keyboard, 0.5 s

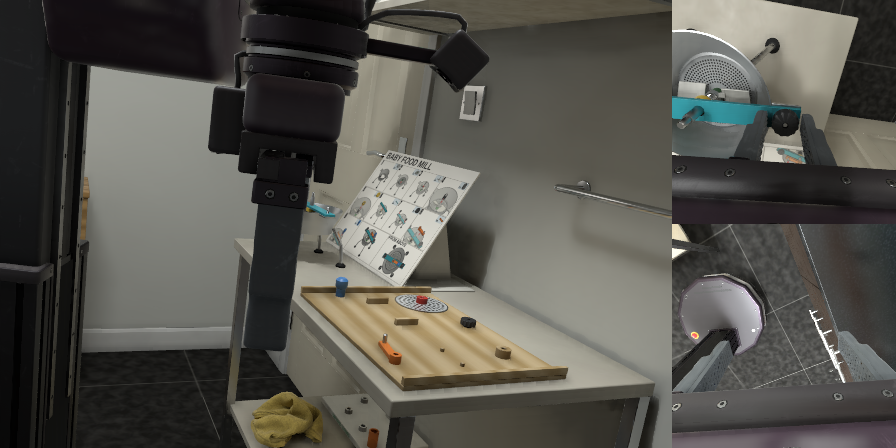R -22 110 357, 0 100 0, 3 0 -100, 110. L -64 214 1521, 0 100 0, -44 0 90, 34. Base. Camera 360, 2 18 98, 99 -13 0

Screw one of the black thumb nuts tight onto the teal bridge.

L> a1 q52
